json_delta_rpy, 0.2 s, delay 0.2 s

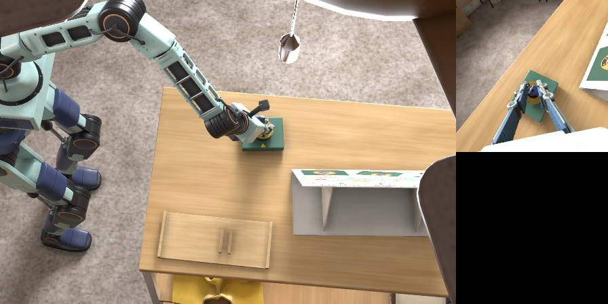R 701 0 899, 39 41 -82, 74 -67 2, 24. Camera 655 -930 2807, -2 40 -92, 100 9 1

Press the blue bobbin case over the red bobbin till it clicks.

{"arm": {"grip": 0.12}}
